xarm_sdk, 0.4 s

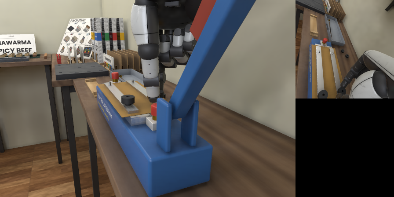R 571 -165 104, -1 0 -100, 61 79 -1, 6, tips 22 46 176, 22 84 178, 10 63 89, -14 61 80, -32 59 73. Base. Camera 411 -507 205, 37 88 -31, 92 -39 0
arm.set_servo_cartesian([571.4, -165.3, 104.1, -179.6, -0.6, 142.1])
arm.set_gripper_position(39)
arm.move_thumb(22.0, 45.9, 176.3)
arm.move_index(22.3, 83.7, 177.9)
arm.move_middle(9.6, 63.4, 89.3)
arm.move_ring(-14.0, 61.0, 79.9)
arm.move_little(-31.6, 58.9, 72.6)
base.move(0.0, 0.0, 0.0)

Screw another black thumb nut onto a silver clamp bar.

arm.set_servo_cartesian([572.8, -165.6, 104.2, -180.0, -0.1, 109.7])
arm.set_gripper_position(0)
arm.move_thumb(22.5, 54.9, 174.1)
arm.move_index(23.4, 76.1, 176.0)
arm.move_middle(9.5, 63.7, 89.8)
arm.move_ring(-14.3, 60.6, 80.1)
arm.move_little(-31.2, 58.9, 72.5)
base.move(0.0, -0.1, 0.0)
